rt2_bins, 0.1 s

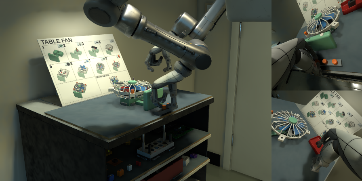R 647 -196 113, 0 1 -100, 79 61 1, 22, tips 15 24 122, 17 78 123, 7 47 80, -11 44 71. L 453 -33 26, 0 0 -100, -79 -61 0, 2, tips 17 -37 122, 19 -64 123, 7 -47 79, -11 -44 71. Camera -245 675 346, 75 -62 -25, -64 -77 -2

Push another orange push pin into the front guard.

0 128 128 128 128 128 128 200 128 128 128 128 128 128 128 128 128 128 128 128 128 128 128 128 128 128 255 128 128 128 128 128 128 128 128 128 128 128 128
